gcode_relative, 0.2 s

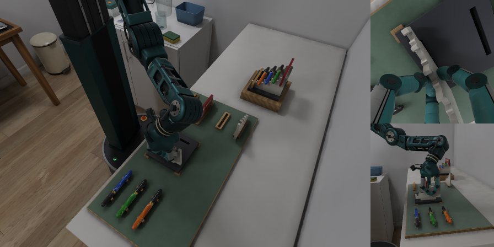R 428 -372 906, 0 7 -100, 94 35 3, 2, tips 0 -6 149, 13 8 153, -6 3 151. Base. Camera 630 -697 1526, -24 59 -77, 92 38 0

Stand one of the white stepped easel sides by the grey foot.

G91 G1 X1.0 Y-0.1 Z1.0 A0.0 B0.0 C0.0 S14.0
